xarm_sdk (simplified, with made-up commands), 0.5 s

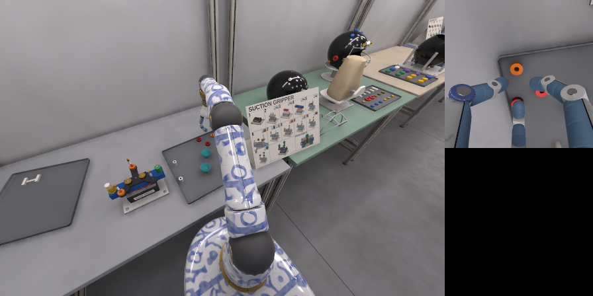R 645 -181 72, -1 0 -100, -81 59 1, 34, tips 0 -25 147, 22 13 147, -22 12 147. Base. Head -30 47. Camera 9 111 657, 59 -34 -73, -50 -87 0
arm.set_servo_cartesian([645.0, -180.9, 71.8, 179.6, -0.1, -126.2])
arm.set_gripper_position(203)
arm.move_thumb(0.0, -24.7, 146.8)
arm.move_index(21.8, 12.7, 146.8)
arm.move_middle(-21.8, 12.2, 146.9)
base.move(0.0, 0.0, 0.0)
head.move(-30.0, 46.9)

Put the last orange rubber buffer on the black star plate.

arm.set_servo_cartesian([649.6, -191.4, 43.0, 180.1, 0.0, -127.8])
arm.move_index(21.9, 12.9, 146.8)
arm.move_middle(-21.9, 12.2, 146.9)
